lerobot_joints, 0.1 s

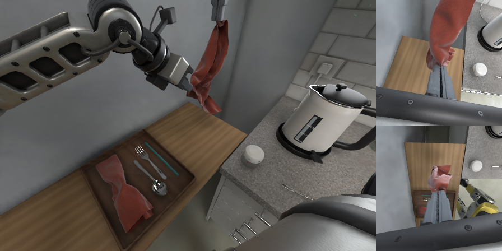R joints 135 34 -113 65 -56 110 -99, 475 -251 395, -2 3 -100, -79 -62 0, 2. L joints 89 8 -73 96 -104 68 21, 435 -155 250, 26 -62 -74, -92 -40 1, 2. Torso joints 476. Base. Head -22 45. Camera 115 -31 442, 66 -27 -71, -37 -93 0
{"right_j1.pos": 135.4, "right_j2.pos": 33.6, "right_j3.pos": -113.3, "right_j4.pos": 64.8, "right_j5.pos": -55.8, "right_j6.pos": 109.6, "right_j7.pos": -98.6, "right_grip.pos": 1, "left_j1.pos": 88.7, "left_j2.pos": 8.3, "left_j3.pos": -72.6, "left_j4.pos": 95.6, "left_j5.pos": -104.0, "left_j6.pos": 67.6, "left_j7.pos": 21.5, "left_grip.pos": 2, "t1.pos": 476.3, "forward.pos": 0.0, "left.pos": 0.0, "turn_left.pos": 0.0, "pan.pos": -22.0, "tilt.pos": 45.0}

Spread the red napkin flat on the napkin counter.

{"right_j1.pos": 135.5, "right_j2.pos": 33.5, "right_j3.pos": -113.4, "right_j4.pos": 64.7, "right_j5.pos": -55.8, "right_j6.pos": 109.7, "right_j7.pos": -98.7, "right_grip.pos": 0, "left_j1.pos": 88.7, "left_j2.pos": 8.3, "left_j3.pos": -72.6, "left_j4.pos": 95.6, "left_j5.pos": -103.9, "left_j6.pos": 67.7, "left_j7.pos": 21.5, "left_grip.pos": 0, "t1.pos": 475.9, "forward.pos": 0.0, "left.pos": 0.0, "turn_left.pos": 0.0, "pan.pos": -22.0, "tilt.pos": 45.0}
